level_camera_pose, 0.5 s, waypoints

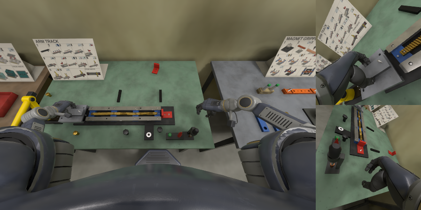R 270 613 265, 0 100 0, -87 0 49, 32, tips 15 23 125, 24 70 126, 7 70 125, -10 40 66, -21 39 60. L -564 674 305, -16 99 1, 1 1 -100, 40, tips 15 -18 125, 24 -74 125, 7 -74 126, -10 -43 56, -22 -42 51. Base. Head 0 62. Camera 746, 0 88 47, 100 0 0
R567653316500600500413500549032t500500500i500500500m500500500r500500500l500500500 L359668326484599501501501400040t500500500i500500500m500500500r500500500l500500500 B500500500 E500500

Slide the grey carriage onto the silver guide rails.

R568653316500600500413500549032 L359668326483599501501501400026t501474494i499514497m499512496l501500500
